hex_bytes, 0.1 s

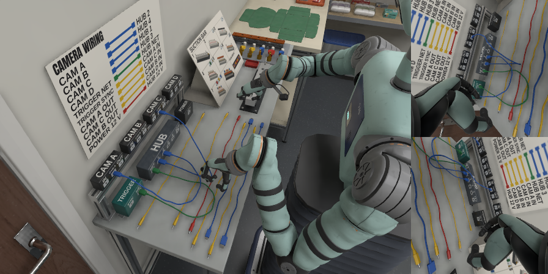R 164 659 833, 1 93 36, -100 0 2, 11, tips 14 23 91, 15 56 91, 5 36 62. L 20 659 447, -23 93 -28, 77 0 -64, 13, tips 14 -21 90, 14 -58 92, 6 -36 62. Base. Camera 829, 0 72 70, 100 0 0

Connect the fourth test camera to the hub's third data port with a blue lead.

7E37B989C82A805862DD88008008008008008008008008007F68478A77C7802772D5F800800800800800800800800800800800800
